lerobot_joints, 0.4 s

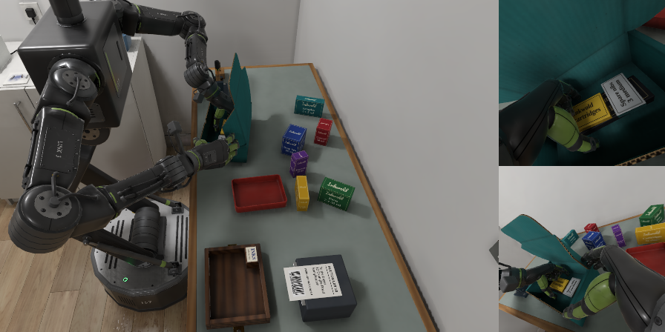R joints 52 86 -88 134 104 5 33, 351 -149 137, 1 91 -41, 100 0 0, 90, tips 15 -5 124, 22 100 125, 4 98 125, -13 100 122, -28 99 105. L joints 66 34 -95 122 26 -76 90, 408 35 17, -1 -10 -99, -99 15 -1, 54, tips 16 0 124, 15 -94 126, 6 -43 74, -10 -41 66, -22 -39 60. Torso joints 436. Base. Camera 369 -892 789, 8 69 -72, 99 -11 1
{"right_j1.pos": 52.1, "right_j2.pos": 85.9, "right_j3.pos": -88.1, "right_j4.pos": 133.8, "right_j5.pos": 104.1, "right_j6.pos": 5.3, "right_j7.pos": 33.2, "right_grip.pos": 93, "right_thumb_x.pos": 14.8, "right_thumb_y.pos": -5.3, "right_thumb_z.pos": 124.3, "right_index_x.pos": 22.1, "right_index_y.pos": 100.2, "right_index_z.pos": 125.4, "right_middle_x.pos": 4.2, "right_middle_y.pos": 98.4, "right_middle_z.pos": 125.4, "right_ring_x.pos": -13.0, "right_ring_y.pos": 99.7, "right_ring_z.pos": 122.0, "right_little_x.pos": -27.6, "right_little_y.pos": 99.1, "right_little_z.pos": 105.1, "left_j1.pos": 65.9, "left_j2.pos": 33.7, "left_j3.pos": -95.0, "left_j4.pos": 121.9, "left_j5.pos": 25.8, "left_j6.pos": -76.4, "left_j7.pos": 89.5, "left_grip.pos": 56, "left_thumb_x.pos": 15.8, "left_thumb_y.pos": 0.3, "left_thumb_z.pos": 124.1, "left_index_x.pos": 14.9, "left_index_y.pos": -93.8, "left_index_z.pos": 125.6, "left_middle_x.pos": 5.8, "left_middle_y.pos": -43.1, "left_middle_z.pos": 73.9, "left_ring_x.pos": -10.0, "left_ring_y.pos": -40.5, "left_ring_z.pos": 65.6, "left_little_x.pos": -21.5, "left_little_y.pos": -39.3, "left_little_z.pos": 59.9, "t1.pos": 436.0, "forward.pos": 0.0, "left.pos": 0.0, "turn_left.pos": 0.0}

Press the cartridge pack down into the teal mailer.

{"right_j1.pos": 53.0, "right_j2.pos": 84.4, "right_j3.pos": -89.6, "right_j4.pos": 136.4, "right_j5.pos": 136.5, "right_j6.pos": 7.6, "right_j7.pos": 0.3, "right_grip.pos": 91, "right_thumb_x.pos": 15.0, "right_thumb_y.pos": -4.6, "right_thumb_z.pos": 124.4, "right_index_x.pos": 20.8, "right_index_y.pos": 95.9, "right_index_z.pos": 126.0, "right_middle_x.pos": 3.7, "right_middle_y.pos": 98.2, "right_middle_z.pos": 125.5, "right_ring_x.pos": -13.0, "right_ring_y.pos": 99.4, "right_ring_z.pos": 122.0, "right_little_x.pos": -27.5, "right_little_y.pos": 99.3, "right_little_z.pos": 105.4, "left_j1.pos": 65.7, "left_j2.pos": 33.9, "left_j3.pos": -95.1, "left_j4.pos": 121.7, "left_j5.pos": 25.8, "left_j6.pos": -76.1, "left_j7.pos": 89.6, "left_grip.pos": 55, "left_thumb_x.pos": 15.8, "left_thumb_y.pos": -1.3, "left_thumb_z.pos": 124.9, "left_index_x.pos": 14.9, "left_index_y.pos": -93.6, "left_index_z.pos": 125.6, "left_middle_x.pos": 6.5, "left_middle_y.pos": -44.4, "left_middle_z.pos": 76.8, "left_ring_x.pos": -10.0, "left_ring_y.pos": -40.5, "left_ring_z.pos": 65.5, "left_little_x.pos": -21.4, "left_little_y.pos": -39.5, "left_little_z.pos": 59.9, "t1.pos": 433.9, "forward.pos": 0.0, "left.pos": 0.1, "turn_left.pos": 0.0}
